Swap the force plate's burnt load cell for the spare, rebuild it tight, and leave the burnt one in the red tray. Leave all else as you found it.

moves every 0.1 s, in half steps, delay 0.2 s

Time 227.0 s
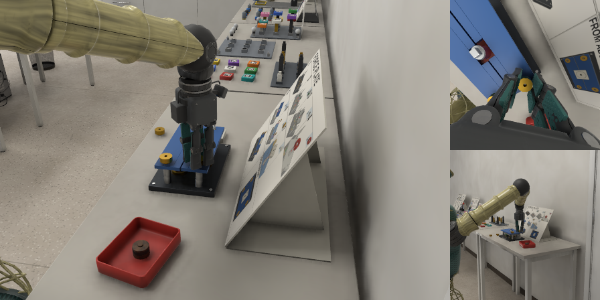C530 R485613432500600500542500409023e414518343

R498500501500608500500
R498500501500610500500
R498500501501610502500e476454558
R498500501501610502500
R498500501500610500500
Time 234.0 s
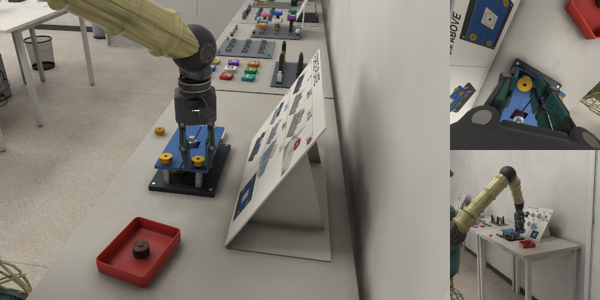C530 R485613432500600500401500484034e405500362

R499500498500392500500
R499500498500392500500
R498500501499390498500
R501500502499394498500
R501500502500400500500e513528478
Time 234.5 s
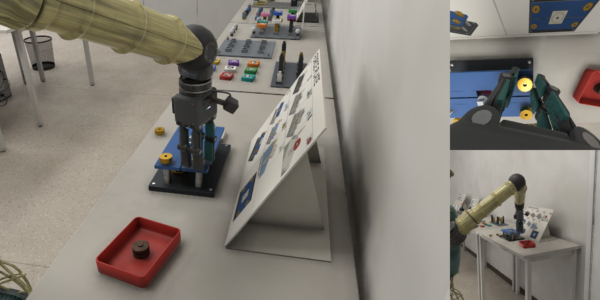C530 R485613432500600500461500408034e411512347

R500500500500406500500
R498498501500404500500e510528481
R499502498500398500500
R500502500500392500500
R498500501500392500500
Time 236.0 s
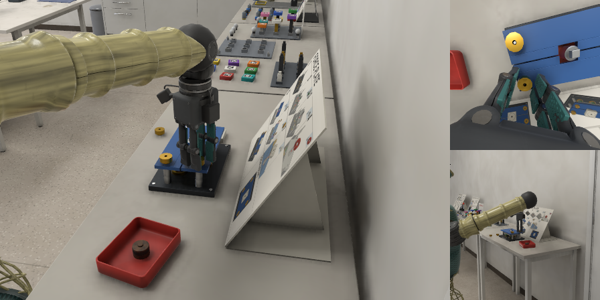C530 R486613432500600500555500583034e422540331

R498500501499410498500
R498500501500450500500
R501500502500484500500
hold
R498500501500500500486
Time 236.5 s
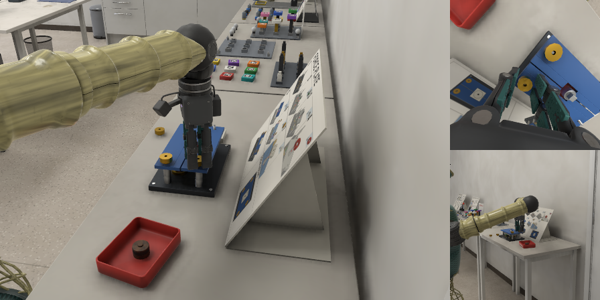C530 R485613432500600500478500597034e423546330

hold
hold
hold
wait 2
R500500500500544500490
R500500500500590500500
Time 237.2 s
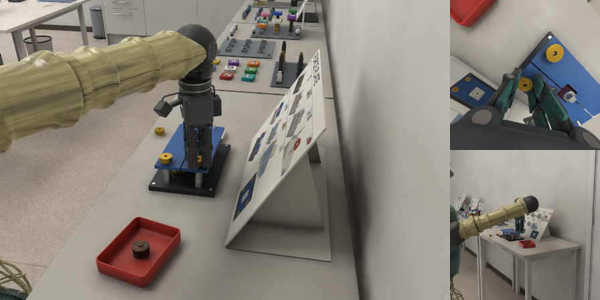C530 R485613432500600500476500597025e423546329

R500500500501604502500
R498500501501604502500
R498500501500604500500
R498500501500604500500
R500498500501604502500
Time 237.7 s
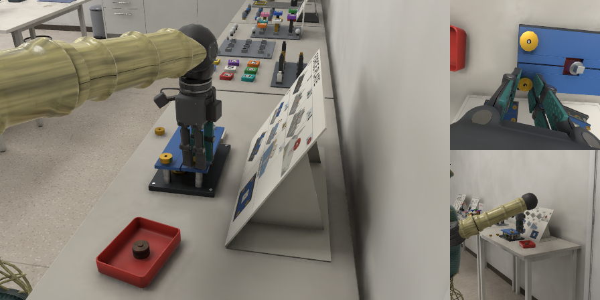C530 R485613432500600500547500588025e422541331

R500498500501604502504
R498498501500606500500
R498498501500606500500
R498498501500604500500
R498498501500604500500
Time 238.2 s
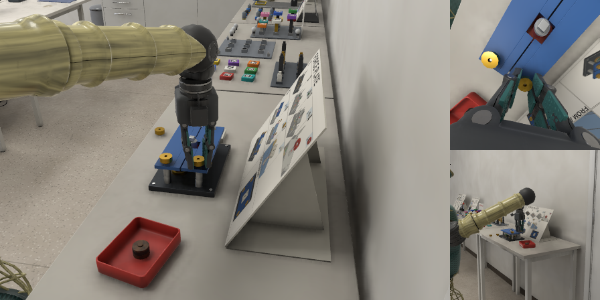C530 R485613432500600500600500509024e419533334

R498498501500606500500
R498498501501608502500
R498498501501608502500
R498498501501608502500
R498498501500610500500e482452537
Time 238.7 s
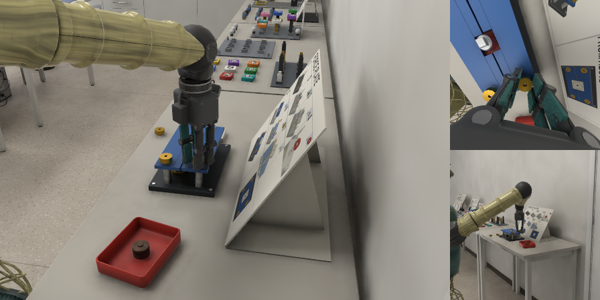C530 R485613432500600500561500420024e416523339

R498500501500610500500
R500500503500610500500
R498500501501610502500
R498500501501608502500e478454551
R498500501500608500500
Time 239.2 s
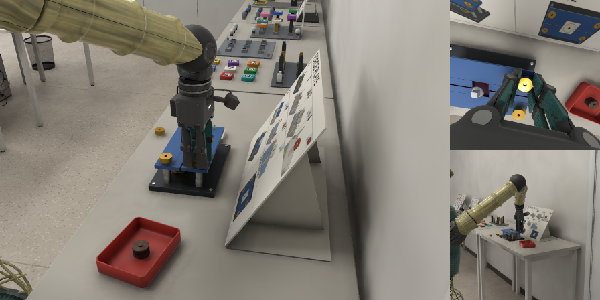C530 R485613432500600500462501408024e411511349

R498500501498610501500
R498500501498610501500
R498500501498586501510
Re496492517
R500498500500484500500e514520470
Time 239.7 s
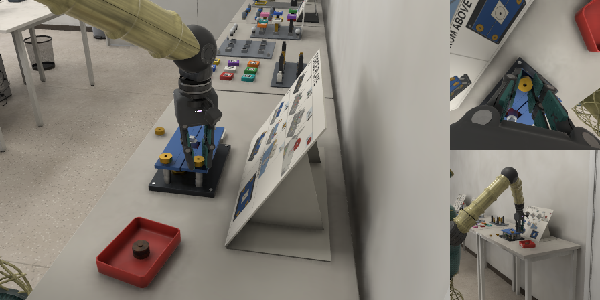C530 R485613432500600501401501486024e404499363

R502498499500436500500
R502500499500408500500
R501500502499396498500
R498500501499394498500
R500500500500392500500
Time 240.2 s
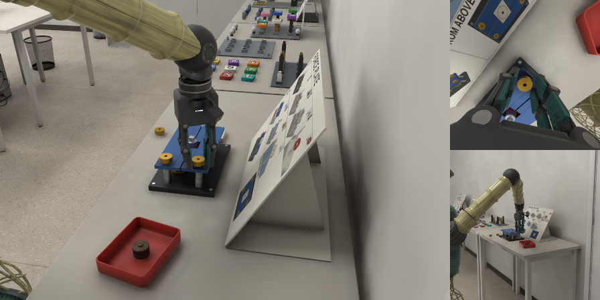C530 R486613432500600501407500463034e407503357

R500500500500394500500
R500500500500400500500
R498500501500406500500e513530475
R500500500500404500500
R498500501499396498500e513532478
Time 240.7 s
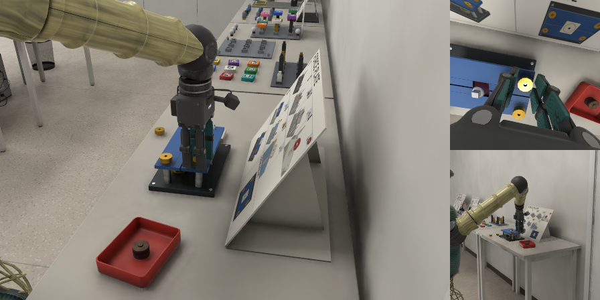C530 R485613432500600500481500402034e413516344

R500500500499392498500
R500500500500392500500
R500500500500394500500
R500500500500396500500
R498500501500396500500
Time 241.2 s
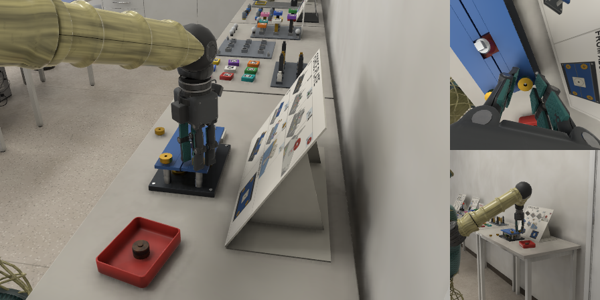C530 R485613432500600500571500430034e417525338

R500500503499396498500
R501500502499396498500
R500500500498398501500
R500500500500398500500
R500502500500396500500
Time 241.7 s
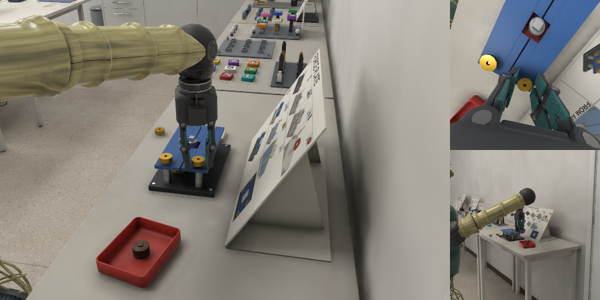C530 R485613432500600500598500521034e420535333

R500500500499396498500
R500500500499396498500
R498498501500396500500
R498500501498396501500
R500500500499412498485
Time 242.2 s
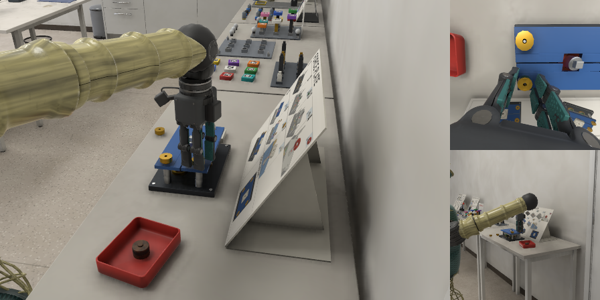C530 R486613432500600500537500593034e422543330

hold
R498500501500506500500
R498500501500556500500
R498500501500590500500
R498500501501602502500
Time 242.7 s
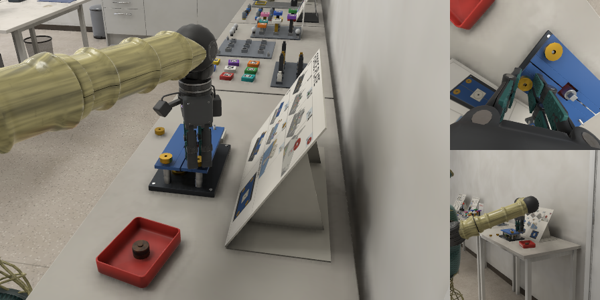C530 R486613432500600500483500599025e423547329

R498500501501602502490
R498500501501602502500
R498500501501602502500
R498500501501604502500
R498500501501604502500
